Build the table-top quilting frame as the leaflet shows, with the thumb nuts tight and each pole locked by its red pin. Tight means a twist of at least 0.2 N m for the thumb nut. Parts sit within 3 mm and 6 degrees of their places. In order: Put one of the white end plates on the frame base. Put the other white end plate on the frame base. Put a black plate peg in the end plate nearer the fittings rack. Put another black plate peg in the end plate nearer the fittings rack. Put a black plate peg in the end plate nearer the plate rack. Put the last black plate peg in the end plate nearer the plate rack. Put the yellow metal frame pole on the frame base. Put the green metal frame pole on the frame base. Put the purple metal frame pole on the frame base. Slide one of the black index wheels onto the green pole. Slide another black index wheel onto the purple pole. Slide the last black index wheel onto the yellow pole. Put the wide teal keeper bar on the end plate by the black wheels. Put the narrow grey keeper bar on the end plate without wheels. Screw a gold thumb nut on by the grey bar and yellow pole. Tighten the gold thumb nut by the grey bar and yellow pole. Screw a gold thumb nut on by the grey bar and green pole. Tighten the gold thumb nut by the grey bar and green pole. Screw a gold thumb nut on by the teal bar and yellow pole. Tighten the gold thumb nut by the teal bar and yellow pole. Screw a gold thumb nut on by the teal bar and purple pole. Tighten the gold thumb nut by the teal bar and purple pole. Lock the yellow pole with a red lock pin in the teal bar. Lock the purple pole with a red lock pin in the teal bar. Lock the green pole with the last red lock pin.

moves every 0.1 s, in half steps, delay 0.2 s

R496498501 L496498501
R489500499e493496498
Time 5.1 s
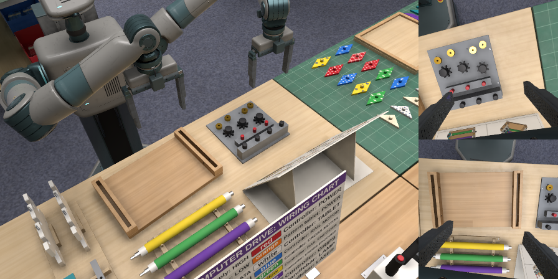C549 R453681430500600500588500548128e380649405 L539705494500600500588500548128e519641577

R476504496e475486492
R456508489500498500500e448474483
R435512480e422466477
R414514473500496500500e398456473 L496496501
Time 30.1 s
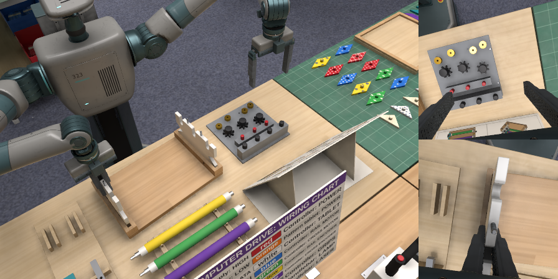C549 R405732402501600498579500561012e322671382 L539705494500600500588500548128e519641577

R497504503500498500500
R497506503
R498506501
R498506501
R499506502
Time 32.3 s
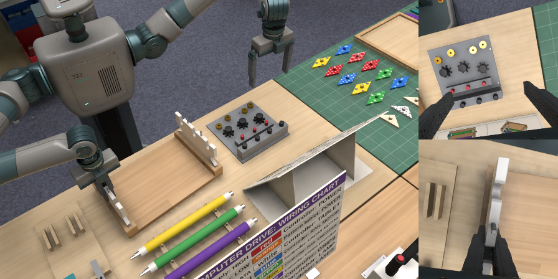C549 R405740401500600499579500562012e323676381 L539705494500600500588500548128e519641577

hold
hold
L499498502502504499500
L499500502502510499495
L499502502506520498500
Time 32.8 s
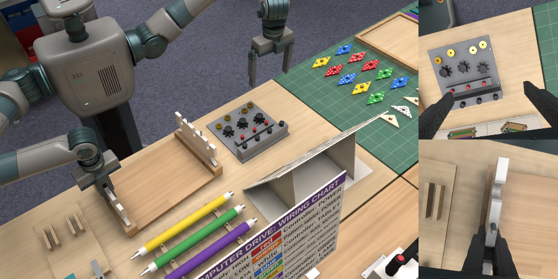C549 R405741401500600499579500562012e323677380 L539705494500600500588500548128e519641577

L501504502507528496490
L501506502509534496500
L501508502510538497496
L501508502510542497500
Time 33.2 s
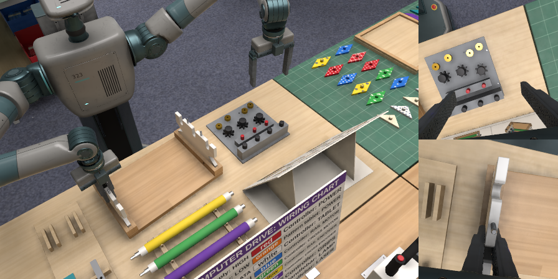C549 R405741401500600499579500562012e323677380 L540706494501600503593498538118e519641575

L502508501512542497495
L502508501511542495500
L500508500511542495496
L501508502509542496500
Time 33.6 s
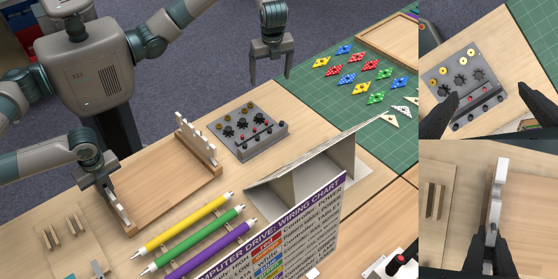C549 R405741401500600499579500562012e323677380 L540708494504600509599495515109e520640572

L502508501510542497495
L502508501512542497500
L502508501512542497495
L502508501512542497500
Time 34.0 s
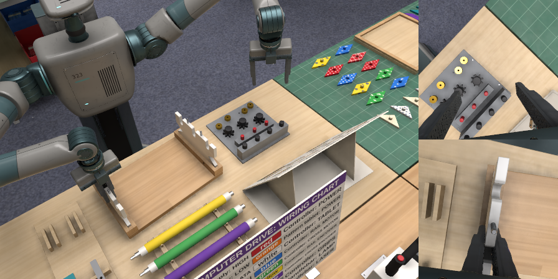C549 R405741401500600500579500562012e323677380 L541709494509599513599493490100e521640570

L503508503512542497496
L502508501511542495500
L502508501511542495495
L502506499509542496500
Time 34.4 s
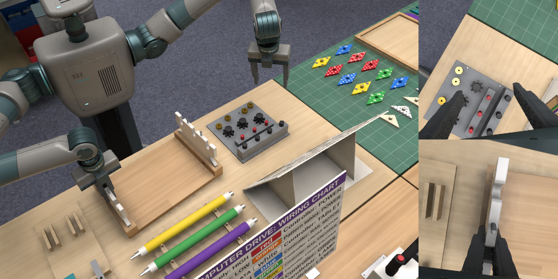C549 R405741401500600500579500562012e323677380 L542711494514597517594493466091e521639567

L502508499510542497496
L504508499510542497500
L504508499512542497495
L504508499511542495500
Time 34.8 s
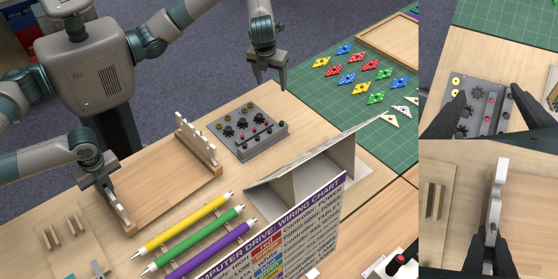C549 R405741401500600500579500562012e323677380 L542713493521596519582493443082e521639566

L503508497511542495496
L503508497509542496500
L504510499509542494496
L505510497506540492500
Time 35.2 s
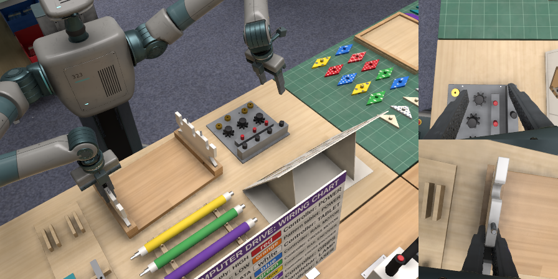C549 R405741401500600500579500562012e323677380 L544715493528594519566496425073e522640565

L505512497506540490497e507516504
L506510492503540487500
L504512493502540485497
L506512490500540484500
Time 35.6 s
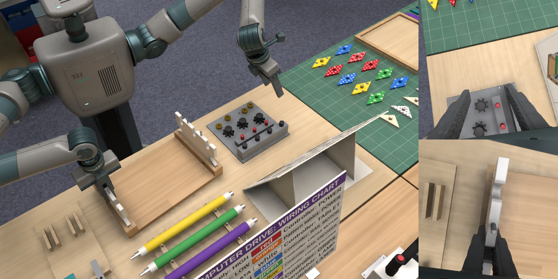C549 R405741401500600500579500562012e323677380 L545717492536592516546497411066e522641566

L506512490497540482497
L506512490497540482500
L506512490497540480497
L503512489497540480500
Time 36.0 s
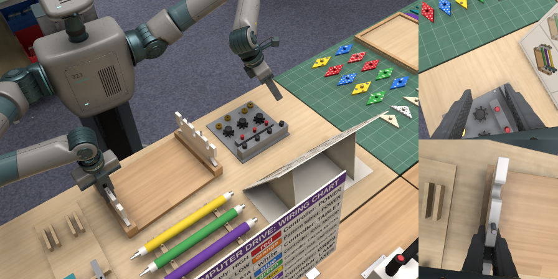C549 R405741401500600500579500562012e323677380 L546719490547588506524494403060e524645569

L503512489497540480496
L503512489497538480500e513556536
L503512489497538482500
L503512489497538482500
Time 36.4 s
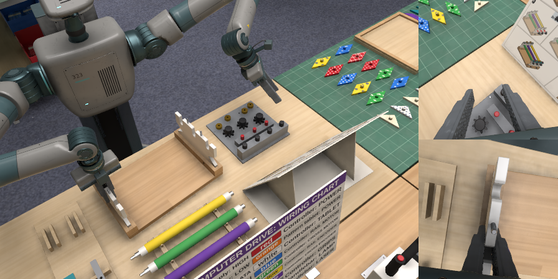C549 R405741401500600500579500562012e323677381 L547722488557582493500491400053e525651575

L501512489497540480494
L501512489495540481500
L501512489495540481497
L501510489495534483500
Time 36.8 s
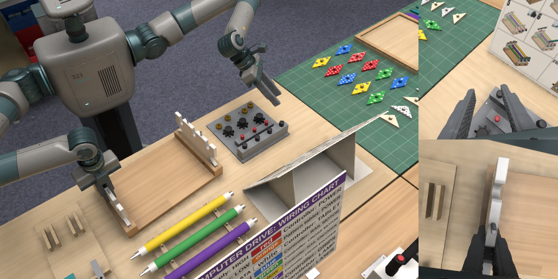C549 R405741401500600500579500562012e323677381 L548724486562576478477491403047e527663582

L499508488498532484500e510682514
Re500498500 L497508488498528486497e501706496
L497510490498530484500
L500512492497532482500
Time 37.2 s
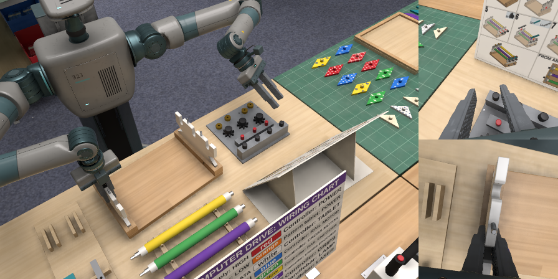C549 R405741401500600500579500562012e323677381 L548726484563569464457492410041e529689589

L498514494497534482500
L498512494497532482496
L498508494498528484500
L499506496496524486500
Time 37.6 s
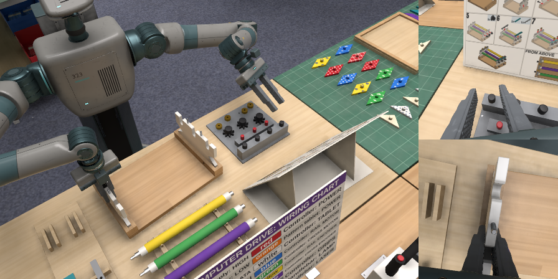C549 R405741401500600499579500562012e323676380 L548728482560563451440495420037e525720589

L499502496497518490500
L498500499498512492500
hold
L496500501499504498500
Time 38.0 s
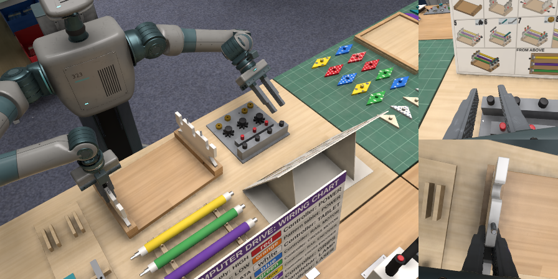C549 R405741401500600499579500562012e323676381 L549730481557558442430499429037e519732592

hold
L499498502
hold
hold
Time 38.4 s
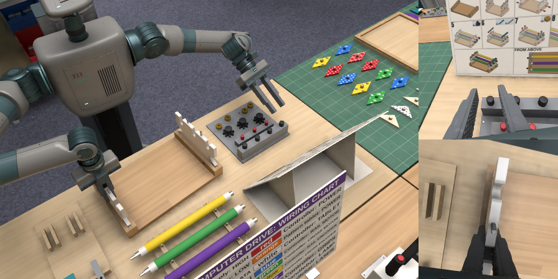C549 R405741401500600499579500562012e323676381 L548730480557558441428500431037e517734593

L501506498500500500503e502506493
L506516492500500500497
L511530487
L514540484499500498497
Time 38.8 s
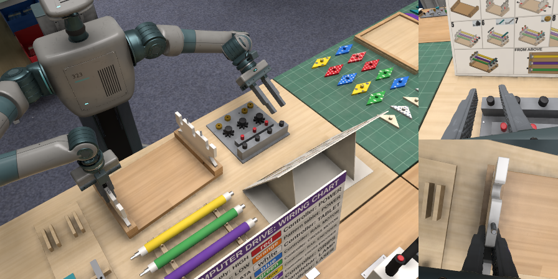C549 R405741401500600500579500562012e323676381 L549731480557558441428500431040e517735593

L514544484
L513542486
L510534491
L507528494
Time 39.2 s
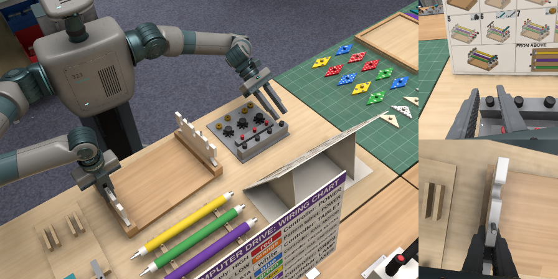C549 R405741401500600500579500562012e323677381 L552737477557557441428500431032e516738592

L503524497
L501522498
L501520498
L499518498e493514496
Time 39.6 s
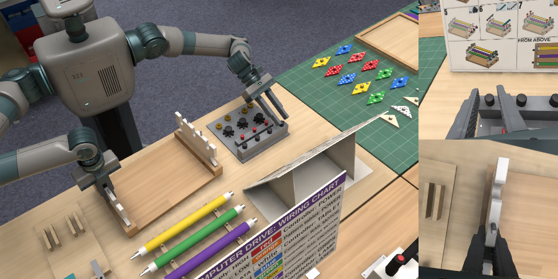C549 R405741401500600500579500562012e323677381 L553743476557557441428500431032e515740593

L500512500
hold
hold
hold
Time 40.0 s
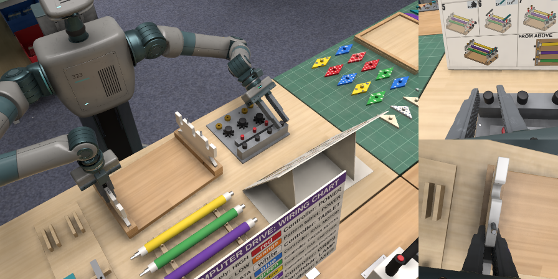C549 R405741401500600500579500562012e323676381 L554746476557557441428500431032e514743593

L499500502500500500468
hold
hold
hold
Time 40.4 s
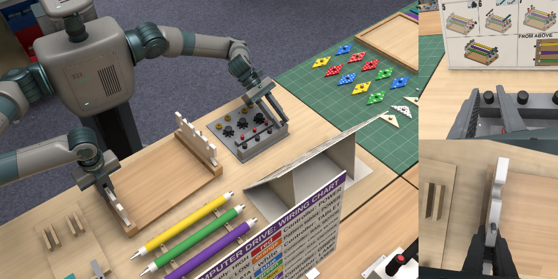C549 R405741401500600500579500562012e323676381 L554746476557557441428500431018e513743593

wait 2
L500486500
L500470500
L498452501
L494442502
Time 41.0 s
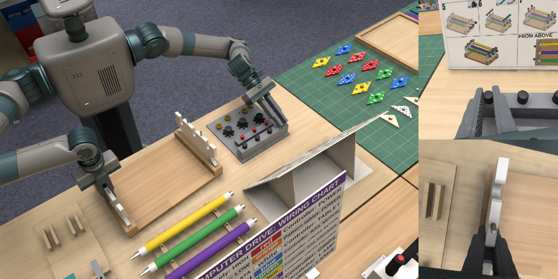C549 R405741401500600500579500562012e323677381 L554745476557557441428500431016e513743593

L494438502e529458486
L494438502
L495440503501500502500
L493446504501498504500
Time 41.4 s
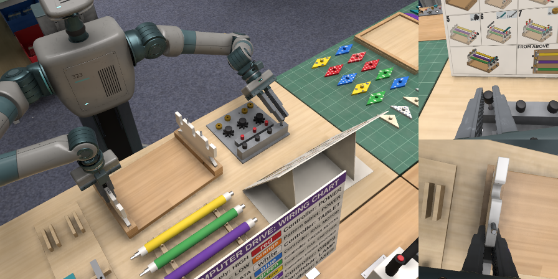C549 R405741401500600500579500562012e323677381 L553736476557557441428500431016e517737592

L485460504501494510500
L474476503502490516500
L462492504502484524500e530438480
L454502508502480531500
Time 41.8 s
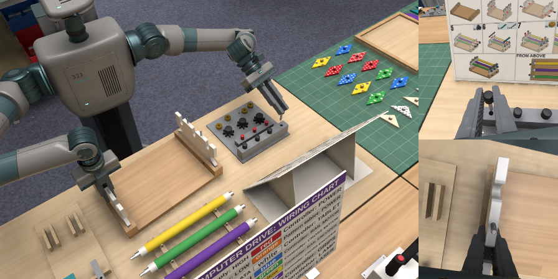C549 R405741401500600500579500562012e323677381 L552729476556559442429498429016e522729590

L449508509503476536500
L447510510504476538500
L449510511503476536500
L449510511503476534500e519442478
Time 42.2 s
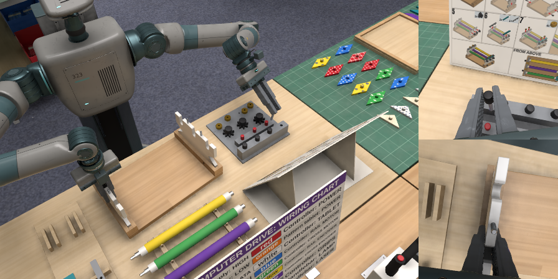C549 R405741401500600499579501562012e323676381 L545729476551569449439487422016e526719587

L449510511503476534500
L447508510503476536500
L446508506504476538500
L443508504504476538500e516524444
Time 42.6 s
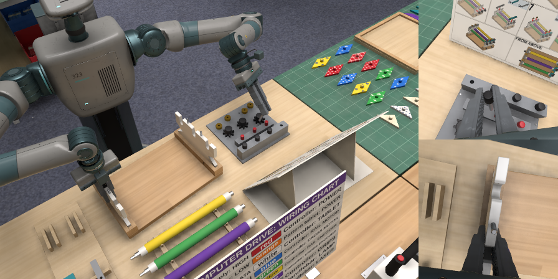C549 R405741401500600500579500562012e323676381 L537731478543579457455478414016e530708584

L441508505504476538500e515510453
L440508507503476536500e512496466
L440508507503476536500e508492475
L442508507504474538500e506488482
